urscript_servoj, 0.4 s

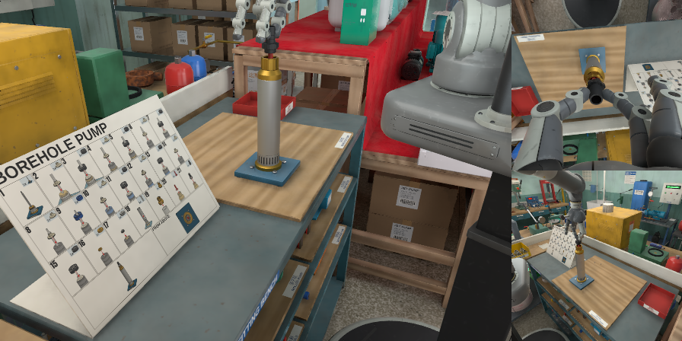R joints 55 27 90 111 -49 82 -85, 476 147 390, -1 5 -100, -26 96 5, 19, tips 0 -24 176, 30 96 176, 0 19 178, -30 94 176. Torso joints 880. Base. Camera -238 860 546, 65 -60 -47, -68 -73 0
servoj([0.9667, 0.4691, 1.5658, 1.9409, -0.8610, 1.4369, -1.4918])
rq_move(223)
set_thumb([0.000, -0.024, 0.176])
set_index([0.030, 0.096, 0.176])
set_middle([0.000, 0.019, 0.178])
set_ring([-0.030, 0.094, 0.176])
set_torso([0.880])
set_base([0.000, 0.000, 0.0000])

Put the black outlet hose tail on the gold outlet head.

servoj([0.9513, 0.4796, 1.5433, 1.9661, -0.8639, 1.3971, -1.4650])
rq_move(247)
set_thumb([0.000, -0.014, 0.173])
set_middle([0.000, 0.004, 0.173])
set_base([0.000, 0.000, 0.0001])
